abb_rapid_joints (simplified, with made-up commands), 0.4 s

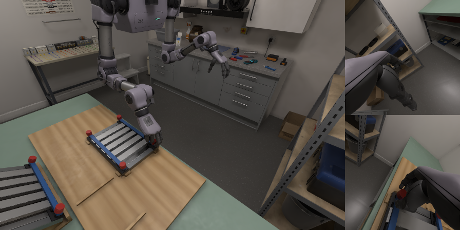R joints -7 10 103 4 -60 10, 441 -333 68, -1 0 -100, 99 -11 -1, 31, tips 15 24 124, 23 70 125, 5 70 126, -11 40 64, -27 37 58. L joints -5 -4 131 -3 -89 -2, 410 260 214, 0 0 -100, -100 0 0, 96, tips 15 12 123, 26 -105 124, 5 -106 125, -16 -106 122, -40 -102 103. Torso joints 655. Base. Camera 870 -701 634, -53 61 -60, 75 66 2
T_ROB_R: MoveAbsJ [-7.5,9.7,103.3,3.7,-59.6,9.6], v10, fine, tool0;
T_ROB_R: g_MoveTo 31.4;
T_ROB_R: Set_thumb [15.0,23.6,124.4];
T_ROB_R: Set_index [22.6,70.2,125.5];
T_ROB_R: Set_middle [5.0,69.7,125.7];
T_ROB_R: Set_ring [-11.4,40.2,64.4];
T_ROB_R: Set_little [-27.0,37.3,57.7];
T_ROB_L: MoveAbsJ [-4.9,-3.5,131.1,-2.5,-89.2,-2.3], v10, fine, tool0;
T_ROB_L: g_MoveTo 96.0;
T_ROB_L: Set_thumb [15.0,12.0,123.1];
T_ROB_L: Set_index [25.9,-105.4,124.4];
T_ROB_L: Set_middle [5.0,-106.2,125.3];
T_ROB_L: Set_ring [-16.1,-106.3,121.7];
T_ROB_L: Set_little [-39.7,-102.0,103.2];
Set_torso [655.2];
Set_base [0.0,0.0,0.0];

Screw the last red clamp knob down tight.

T_ROB_R: MoveAbsJ [-1.1,25.5,98.1,51.6,-69.7,-46.2], v500, fine, tool0;
T_ROB_R: g_MoveTo 31.2;
T_ROB_R: Set_thumb [14.9,23.4,124.7];
T_ROB_R: Set_index [22.5,70.3,125.5];
T_ROB_R: Set_middle [5.0,69.4,125.7];
T_ROB_R: Set_ring [-11.4,40.3,66.1];
T_ROB_R: Set_little [-27.3,37.5,58.8];
T_ROB_L: MoveAbsJ [-4.9,-3.6,131.1,-2.7,-89.1,-2.4], v10, fine, tool0;
T_ROB_L: Set_thumb [15.0,11.9,123.1];
